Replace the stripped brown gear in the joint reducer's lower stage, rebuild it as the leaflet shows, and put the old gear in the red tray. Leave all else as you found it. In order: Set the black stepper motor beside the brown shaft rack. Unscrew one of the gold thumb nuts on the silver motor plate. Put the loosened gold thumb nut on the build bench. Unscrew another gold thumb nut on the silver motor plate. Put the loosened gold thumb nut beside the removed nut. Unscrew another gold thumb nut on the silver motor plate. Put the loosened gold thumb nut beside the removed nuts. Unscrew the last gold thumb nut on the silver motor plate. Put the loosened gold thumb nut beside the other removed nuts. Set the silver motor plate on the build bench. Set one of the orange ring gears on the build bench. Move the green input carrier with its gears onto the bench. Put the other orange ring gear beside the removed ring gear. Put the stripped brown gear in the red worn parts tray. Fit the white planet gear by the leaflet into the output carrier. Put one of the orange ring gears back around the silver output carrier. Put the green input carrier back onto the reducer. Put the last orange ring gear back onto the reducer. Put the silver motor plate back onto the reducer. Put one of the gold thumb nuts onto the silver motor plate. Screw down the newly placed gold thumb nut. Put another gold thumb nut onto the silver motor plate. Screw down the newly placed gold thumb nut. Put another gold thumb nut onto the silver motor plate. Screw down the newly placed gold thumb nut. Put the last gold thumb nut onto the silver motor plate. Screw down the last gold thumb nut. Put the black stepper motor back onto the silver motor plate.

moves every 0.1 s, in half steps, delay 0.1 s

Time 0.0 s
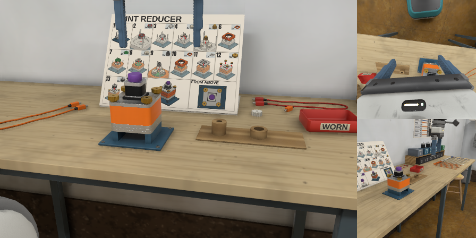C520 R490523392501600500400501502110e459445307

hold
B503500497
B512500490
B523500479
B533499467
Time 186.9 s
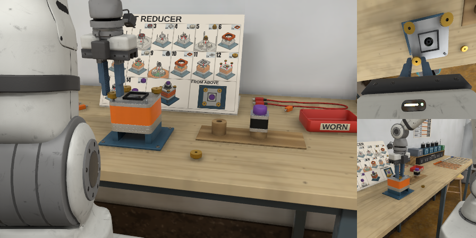C520 R462556432499600501594501466024e461447353

R500490498
hold
hold
hold
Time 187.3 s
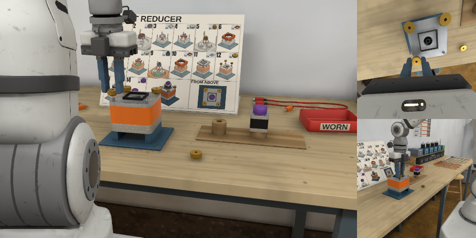C520 R462554432499600501594501466024e461446352

R500494500500506500500
R500488500500512500500
R502484498500520500500
R506484497498526500500
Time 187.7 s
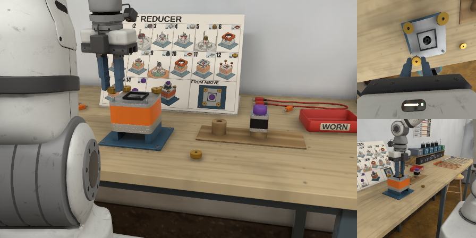C520 R462553432499600502592502461024e461446351

R517486494498532500500
R525490491500536500500
R532496486500540500500
R534498484500540500500
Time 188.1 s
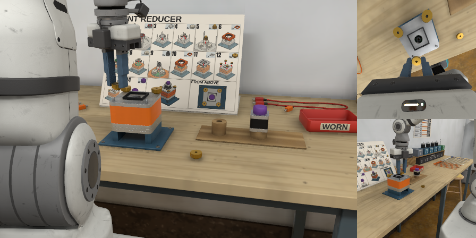C520 R465550431499600501580501441024e461446349

R536500486500540500500
R538502486500540498500
R538502484500540498500
R536502484500540500500
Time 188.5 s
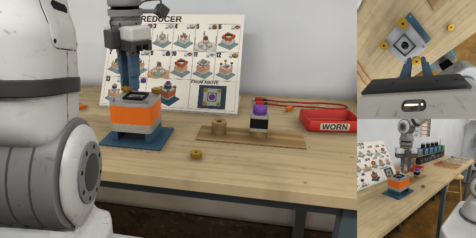C520 R473551428500600502560501420024e462446347

R536502484500540500500
R536502486500540500500
R536500486500540500500
R536500484500540500500
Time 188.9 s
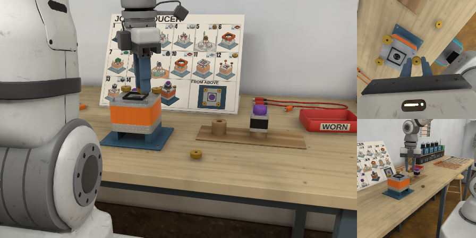C520 R480551425500600502535502406024e463445345

R536502484498540498500
R536502484498540498500
R536502486500540500500
R536502486500540500500
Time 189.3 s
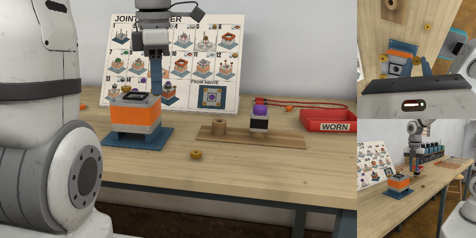C520 R487551422501600501507501400024e464445344

R536502486500540500500
R538502486500540500500
R538502486500540500500
R536502484500540500500
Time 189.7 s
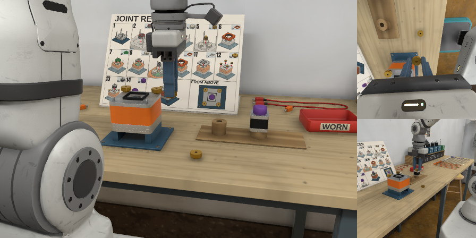C520 R495552419501600501478501402024e465445344

R536502484498540498500
R536502484498540498500
R536502486500540500500
R536500486500540500500
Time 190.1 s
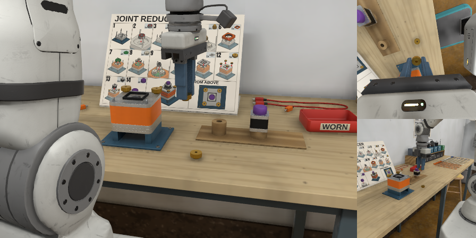C520 R502552416501600500452501412024e467445344

R536500486500540500500
R534502486500540500500
R534502486500540500500
R534502484500540498500
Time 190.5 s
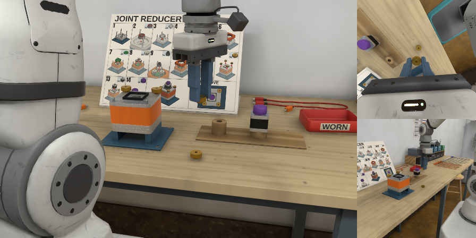C520 R509553413501600500429501430024e469445344

R532506486500540498500
R528512485500540500500
R523520489500540500500
R521528492500540500500
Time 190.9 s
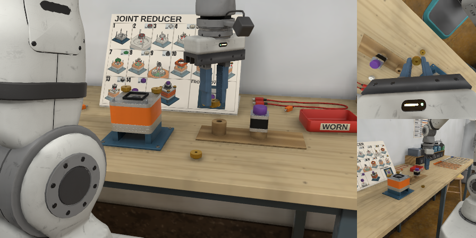C520 R516555410501600500410501456024e471446345

R515536496500540500500
R510544497500540500500
R506550499500540500500
R504554500500540500500
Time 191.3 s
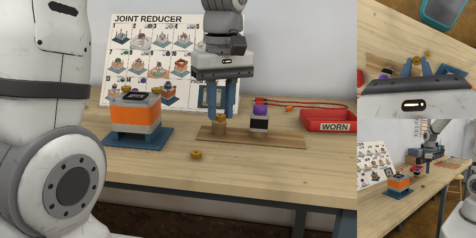C520 R519563409501600500402501480024e474447349

R502558500500540500500
R500558500500538500500
R498550500500534500500
R498540500500530500500
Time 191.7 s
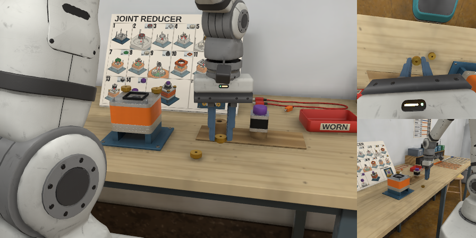C520 R519574409501600499400501508024e479449355

R498530500500524498500
R500522498500518498500
R500512498
R500504498
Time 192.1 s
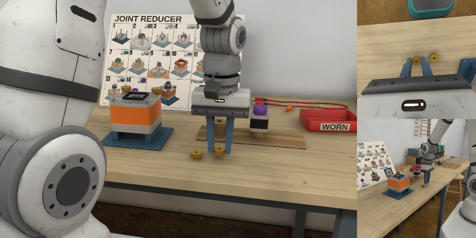C520 R519580409502600499403502523024e482451359

hold
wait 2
R500502500
hold
R500504500
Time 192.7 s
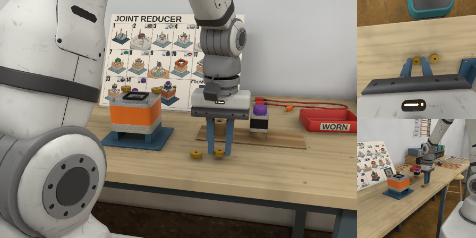C520 R519581409502600499403502523024e482451360

R500504500
R500506500
R500506500
hold
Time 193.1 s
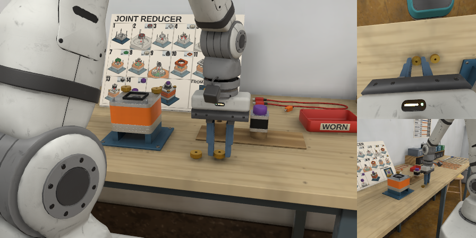C520 R519582409502600499403502523024e483451360

R500504500
R500504500
R498504500
R500504500
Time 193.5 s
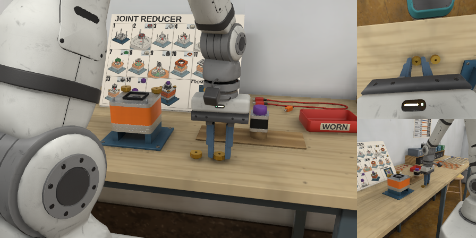C520 R519583409502600499403502523024e483452361

R500504500
R500500500
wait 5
R500500500500500500514
R502500500500500502512
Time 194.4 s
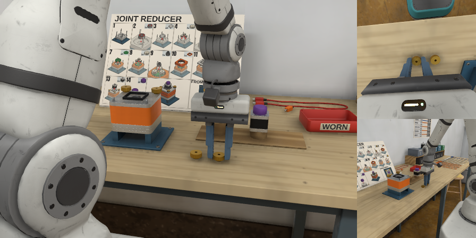C520 R519583409502600499403502523024e483452361

hold
hold
hold
hold
R498484500500502500500
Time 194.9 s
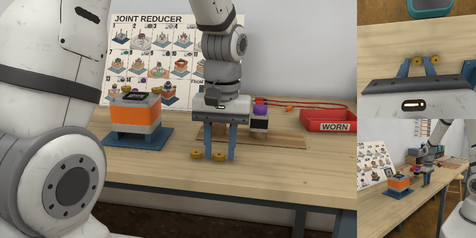C520 R519583409501600499403501523036e484452361

R498466500500504500500
R500446500500506500500
R500434502500510500500
R495432507500520500500
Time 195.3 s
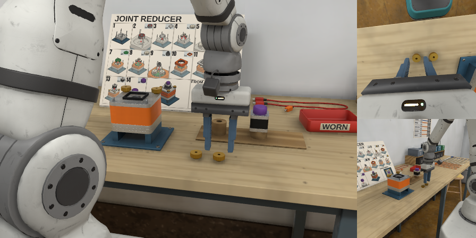C520 R519577409501600499403501526036e481450358

R488438515500532500500
R484454518500540500500
R484466520500542500500
R482476518500540500500
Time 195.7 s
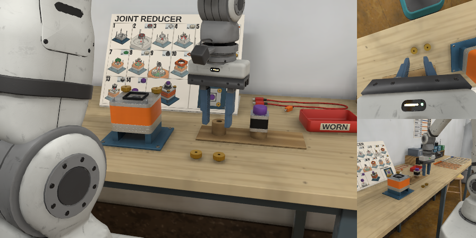C520 R517565412501600499410501544036e475448352

R484478520500540500500
R482480520500540500500
R482482520500540500500
R482482520500540500500
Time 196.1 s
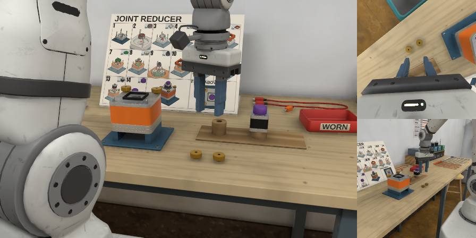C520 R513560416501600499427502568036e473447351

R482482520500540500500
R482482520500540500500
R482482518500540502500
R484482518502540502500
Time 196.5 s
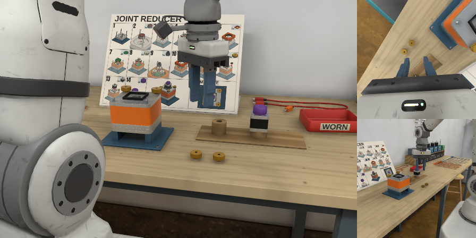C520 R509556420501600498449502586036e472447351

R484482518502540500500
R482484520500540500500
R481484522500540500500
R481486522500542500500
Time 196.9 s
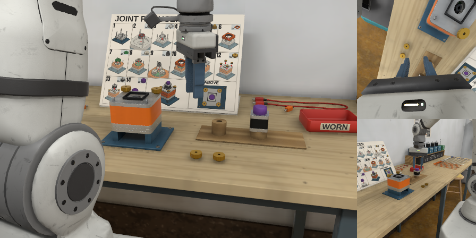C520 R506553424500600499476501597036e470447351

R482486520500540500500
R482490520500540500500
R481492522500540500500
R481494522500540500500
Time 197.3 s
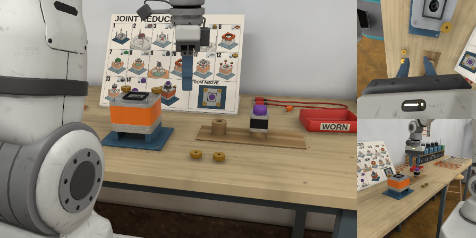C520 R502550428500600499504501600036e470447352

R483494522500540500500
R484498520502540500500
R484500520502540500500
R481500522500540500500
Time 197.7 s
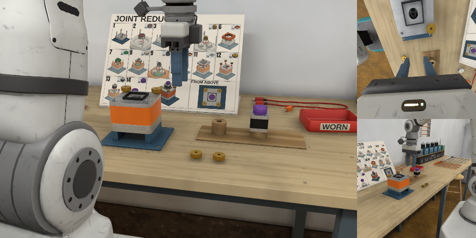C520 R499549433499600499533501594036e469447354

R479502522500540502500
R479502522500542502500
R480500520500542500500
R479500522500540500500
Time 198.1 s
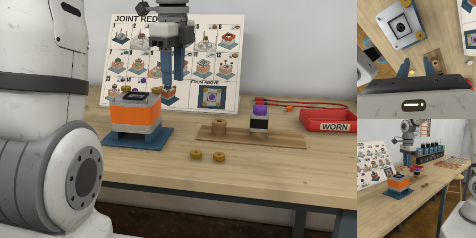C520 R495550437498600499559502581036e469448357

R481502522500540500500
R481502522500540500500
R479500522502540500500
R480500520502540500500
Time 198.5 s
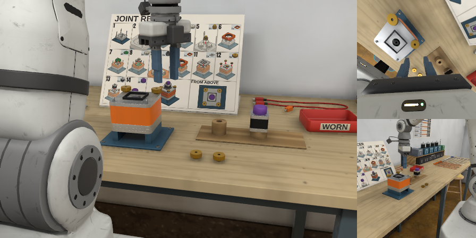C520 R491550441498600499579502561036e469449360

R482502520500540500500
R484506520500540500500
R484510518500540500500
R488514513500536500500
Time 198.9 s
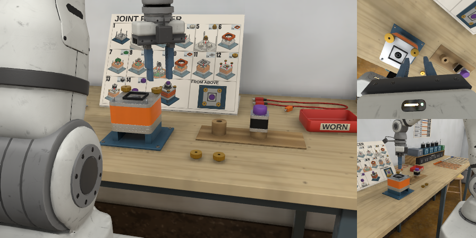C520 R487550445499600500593501536036e468450363

R493518507500530500500
R498520504500522500500
R500516500500516500500
R500508500500510500500
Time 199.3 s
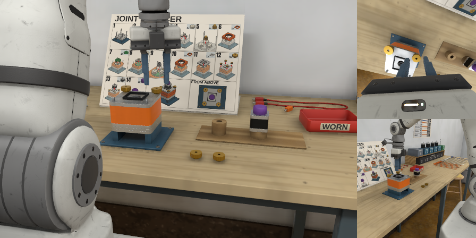C520 R485554447499600500599501514036e468451366

hold
R500500500
hold
hold
R500504500
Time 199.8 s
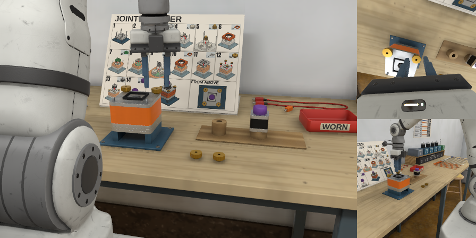C520 R485555447499600500599501510036e468451367

R500508500
R500512498
R500512498500498500500
hold
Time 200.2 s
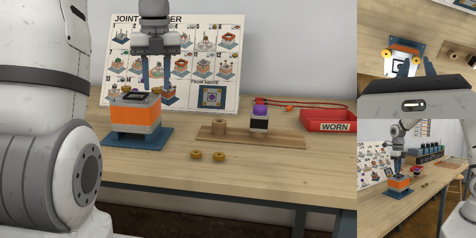C520 R485557447499600500599501510036e468452367

R500504500
hold
hold
R500500500500500500464
hold
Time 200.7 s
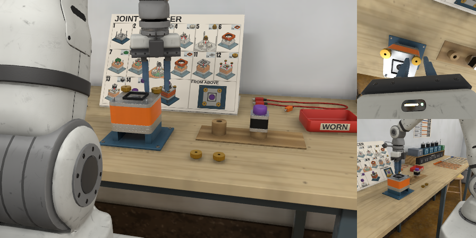C520 R485558447499600500599501511036e468452368

hold
hold
R500498500
hold
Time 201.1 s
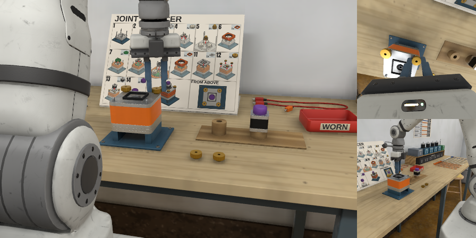C520 R485558447499600500599501511023e468452368

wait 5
R500496500
hold
hold
R500496500500494500500
R500496500500486500500
R500496500500476500500
R502496500500468500500
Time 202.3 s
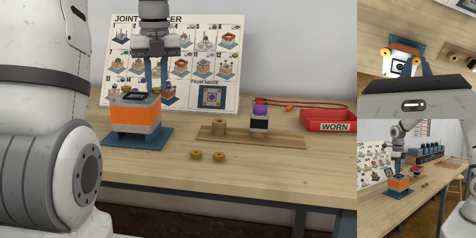C520 R485558447499600500599501517023e468452368

R502496502500458500500
R502496502500448500500
R500496502500434500500
R500496500502422500500
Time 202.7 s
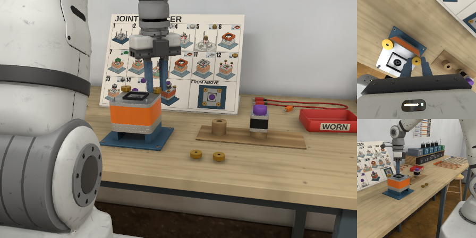C520 R485558447499600500588501547023e468452368

R500496500500406500500
R500496500500396500500
R500496500500392500500
R500496500500390502500
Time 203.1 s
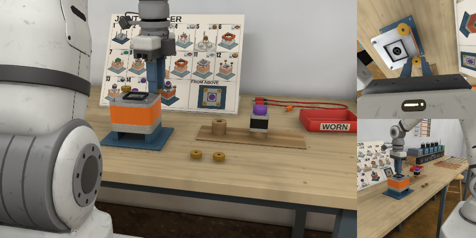C520 R485558447499600499540501592023e468452368

R500496500500390502500
R500496502500390500500
R500496500500390500500
R500496500500390500500
